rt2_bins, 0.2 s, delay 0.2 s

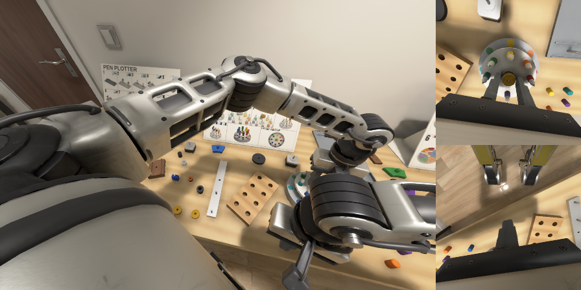R 255 -16 885, 0 0 -100, -24 97 0, 0. L 486 -38 863, 0 0 -100, 32 -95 0, 33. Base. Head 40 45. Camera 102 52 1269, 54 45 -71, 64 -77 0

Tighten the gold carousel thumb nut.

0 128 128 128 128 128 128 254 128 128 128 128 128 207 178 128 128 128 128 128
